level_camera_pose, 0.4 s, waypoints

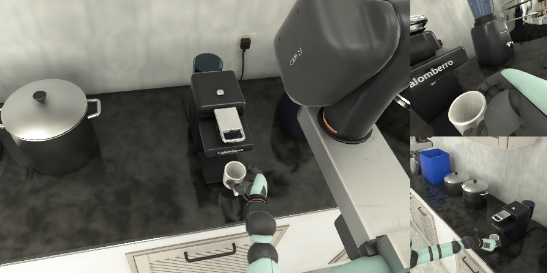R 167 938 560, -53 59 61, 75 -1 66, 56, tips 15 12 124, 24 85 126, 5 82 125, -12 43 56, -28 41 51. Camera 1026, 5 80 60, 100 -7 0
R542734390447559561575499566056t500500500i500500500m500500500r500500500l500500500

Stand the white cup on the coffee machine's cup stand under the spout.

R537735401447559561575499566041t504534492i498480497m500485497
